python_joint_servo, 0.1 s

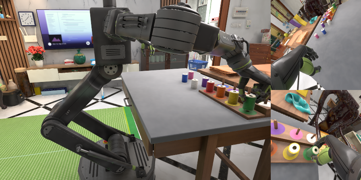R joints 71 76 -82 107 48 -59 66, 500 -407 806, 4 2 -100, 93 -36 3, 27, tips 15 28 124, 24 70 126, 6 68 125, -10 43 56, -22 42 51. L joints 90 112 -90 131 109 -51 -29, 304 356 890, 7 -6 -100, -76 65 -9, 30, tips 15 -25 124, 21 -69 126, 4 -69 125, -12 -69 122, -28 -72 109. Torso joints 315. Base. Camera -14 -855 1041, 16 93 -33, 98 -18 -2
right.servo_j([1.235, 1.320, -1.439, 1.866, 0.837, -1.024, 1.154])
right.gripper.move(0.027)
right.move_thumb(0.015, 0.028, 0.124)
right.move_index(0.024, 0.070, 0.126)
right.move_middle(0.006, 0.068, 0.125)
right.move_ring(-0.010, 0.043, 0.056)
right.move_little(-0.022, 0.042, 0.051)
left.servo_j([1.564, 1.961, -1.571, 2.285, 1.894, -0.894, -0.501])
left.gripper.move(0.030)
left.move_thumb(0.015, -0.025, 0.124)
left.move_index(0.021, -0.069, 0.126)
left.move_middle(0.004, -0.069, 0.125)
left.move_ring(-0.012, -0.069, 0.122)
left.move_little(-0.028, -0.072, 0.109)
torso.move(0.315)
base.move(0.000, 0.000, 0.000)

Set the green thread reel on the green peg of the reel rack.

right.servo_j([1.226, 1.317, -1.442, 1.857, 0.829, -1.012, 1.157])
right.gripper.move(0.012)
right.move_thumb(0.017, 0.042, 0.120)
right.move_index(0.022, 0.060, 0.123)
right.move_middle(0.006, 0.063, 0.123)
right.move_ring(-0.011, 0.043, 0.056)
right.move_little(-0.021, 0.041, 0.052)
left.move_ring(-0.013, -0.069, 0.122)
